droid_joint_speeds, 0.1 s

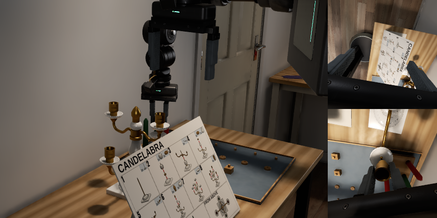R joints 90 36 -120 100 -61 -5 -112, 498 -284 999, 0 1 -100, 100 -8 0, 29. L joints 139 42 -121 126 -72 30 -130, 419 295 1308, 0 0 -100, 87 -50 0, 110. Torso joints 929. Camera 399 1167 1507, 5 -95 -31, -100 -7 3

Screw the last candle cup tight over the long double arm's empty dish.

[-0.08, -0.05, 0.00, -0.06, 0.05, -0.05, -0.01, 0.84, 0.00, -0.01, 0.00, 0.00, 0.00, 0.00, 0.01, 0.00, 0.000]
